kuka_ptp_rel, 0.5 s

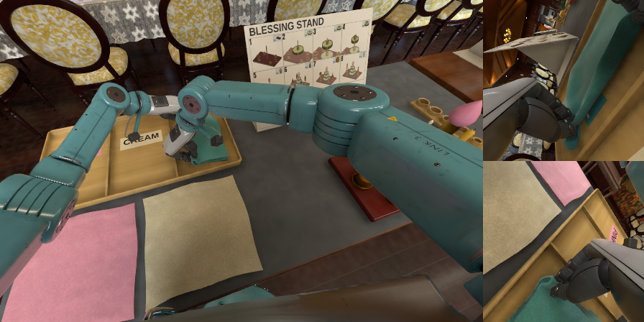R joints 84 -1 -91 61 86 -57 -43, 527 91 25, 20 -18 -96, -14 97 -21, 0, tips 14 36 126, 20 52 126, 4 50 126. L joints 61 14 -34 49 76 -52 -85, 698 123 31, 47 -11 -88, -19 96 -22, 0, tips 16 -37 125, 23 -51 126, 4 -49 126. Torso joints 264. Base. Head -8 55. Camera 157 -10 507, 57 -8 -82, -14 -99 0

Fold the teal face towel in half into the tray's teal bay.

R: PTP_REL {A1 0.73, A2 1.37, A3 1.70, A4 2.07, A5 1.09, A6 -0.51, A7 -0.35}
L: PTP_REL {A1 0.26, A2 1.40, A3 -0.71, A4 3.99, A5 -1.77, A6 -1.22, A7 4.10}
